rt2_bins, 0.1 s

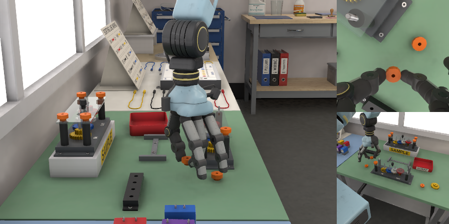R 568 295 58, -1 0 -100, -79 61 0, 22, tips 0 -23 175, 30 94 176, 0 22 178, -30 94 176. Base. Camera 284 1317 462, 29 -92 -27, -95 -30 -1

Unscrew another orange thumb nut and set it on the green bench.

0 128 129 122 130 129 124 243 128 128 128 128 128 128 128 128 128 128 128 128 128 128 128
